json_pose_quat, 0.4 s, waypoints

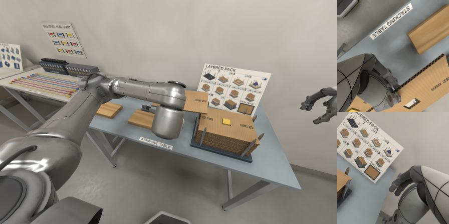R 581 -435 263, 8 1 -100, 99 -8 8, 56, tips 13 15 134, 26 87 135, 7 87 135, -11 43 71. L 529 75 216, 100 -6 -7, 7 0 100, 2, tips 16 -36 134, 25 -54 135, 6 -53 134, -11 -46 61. Base. Head 14 41. Camera 137 19 554, 73 19 -66, 25 -97 0
{"right": {"position": [0.581, -0.435, 0.263], "rotation": [0.024, 0.735, 0.677, 0.033], "gripper": 0.056, "thumb": [0.013, 0.015, 0.134], "index": [0.026, 0.087, 0.135], "middle": [0.007, 0.087, 0.135], "ring": [-0.011, 0.043, 0.071]}, "left": {"position": [0.529, 0.075, 0.216], "rotation": [0.498, 0.532, 0.500, 0.467], "gripper": 0.002, "thumb": [0.016, -0.036, 0.134], "index": [0.025, -0.054, 0.135], "middle": [0.006, -0.053, 0.134], "ring": [-0.011, -0.046, 0.061]}, "base": [0.000, 0.000, 0.000], "head": [0.250, 0.721]}

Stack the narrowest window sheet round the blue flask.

{"right": {"index": [0.026, 0.087, 0.136], "middle": [0.007, 0.086, 0.135], "ring": [-0.011, 0.043, 0.070]}, "left": {"position": [0.513, -0.074, 0.212], "rotation": [0.502, 0.531, 0.498, 0.468], "gripper": 0.000, "thumb": [0.012, -0.059, 0.125], "index": [0.024, -0.047, 0.131], "middle": [0.006, -0.046, 0.131]}, "head": [0.248, 0.722]}
